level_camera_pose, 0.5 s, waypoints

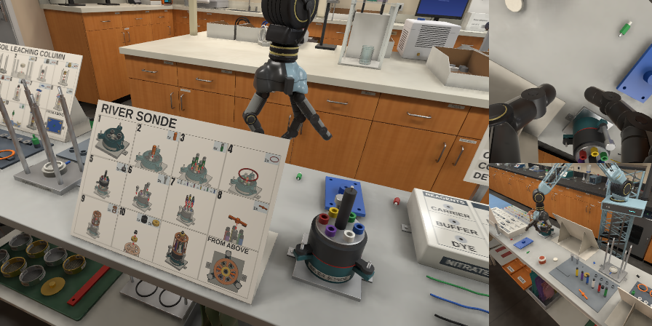R 87 291 624, 0 100 0, 98 0 19, 37, tips 0 -31 176, 30 125 157, 0 29 178, -30 123 159. Base. Camera 480, 3 51 86, 100 -6 0
R522573406500600500598500519037t500500500i500500500m500500500r500500500 B500500500

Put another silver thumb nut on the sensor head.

R473577424500600500594500534037i500499501m500501500r500502498
